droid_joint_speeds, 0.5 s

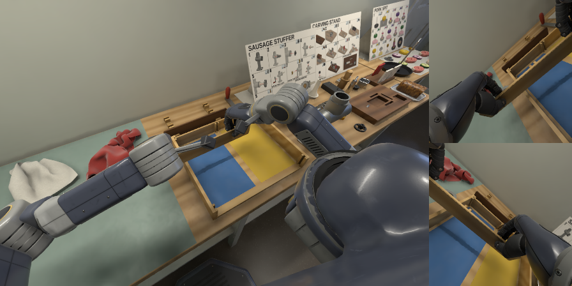R joints 88 58 -73 124 57 -79 15, 429 -298 997, 10 1 -99, 98 14 10, 0, tips 16 41 123, 21 57 125, 5 55 124, -12 53 122, -27 54 109. L joints 0 67 -73 106 25 -106 75, 428 -74 995, 10 -1 -99, -99 14 -10, 0, tips 15 -41 123, 18 -56 125, 5 -55 125, -13 -53 122, -28 -54 110. Torso joints 580. Base. Head -30 50. Camera 103 -36 1437, 55 -32 -77, -50 -87 0

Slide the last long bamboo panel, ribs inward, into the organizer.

[-0.02, 0.01, 0.00, 0.00, -0.01, -0.01, 0.02, 1.00, 0.000, 0.000, 0.000, 0.000, 0.000, 0.000, 0.000, 0.000, 0.000, 0.000, 0.000, 0.000, 0.000, 0.000, 0.000, 0.02, 0.00, 0.00, 0.01, 0.00, 0.01, -0.01, 1.00, -0.003, 0.002, 0.002, 0.001, -0.004, 0.004, 0.000, 0.004, -0.003, 0.000, 0.000, 0.000, 0.000, 0.000, 0.000, 0.000, -0.140, -0.153, 0.005, 0.00, 0.00]
